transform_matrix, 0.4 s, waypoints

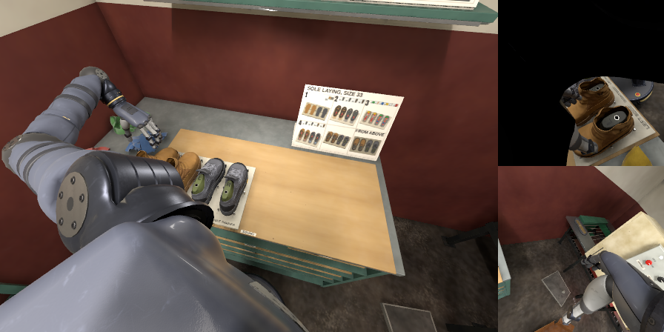R 423 -421 450, 0 0 -100, 91 -42 0, 96, tips 15 -12 123, 21 106 124, 4 106 125, -13 107 122, -28 104 102. L 165 664 237, -18 -6 -98, -49 87 3, 89, tips 15 5 124, 21 -99 126, 4 -98 125, -13 -99 122, -27 -96 106. Base. Head 45 53. Camera 103 52 727, 42 42 -80, 70 -71 0
right matrix: 0.425 0.905 0.001 0.423 0.905 -0.425 -0.002 -0.421 -0.002 0.002 -1.000 0.450; gripper: 0.096; thumb: 0.015 -0.012 0.123; index: 0.021 0.106 0.124; middle: 0.004 0.106 0.125; ring: -0.013 0.107 0.122; little: -0.028 0.104 0.102
left matrix: -0.853 -0.489 -0.181 0.165 -0.486 0.872 -0.063 0.664 0.188 0.034 -0.982 0.237; gripper: 0.089; thumb: 0.015 0.005 0.124; index: 0.021 -0.099 0.126; middle: 0.004 -0.098 0.125; ring: -0.013 -0.099 0.122; little: -0.027 -0.096 0.106
base: 0.000 0.000 0.000
head: 0.780 0.932

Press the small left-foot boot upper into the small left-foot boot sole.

right matrix: 0.425 0.905 0.001 0.423 0.905 -0.425 -0.002 -0.421 -0.001 0.002 -1.000 0.450
left matrix: -0.853 -0.489 -0.182 0.160 -0.486 0.872 -0.066 0.647 0.191 0.032 -0.981 0.290; gripper: 0.096; thumb: 0.015 0.012 0.123; index: 0.021 -0.105 0.124; middle: 0.004 -0.106 0.125; ring: -0.013 -0.107 0.122; little: -0.028 -0.104 0.102
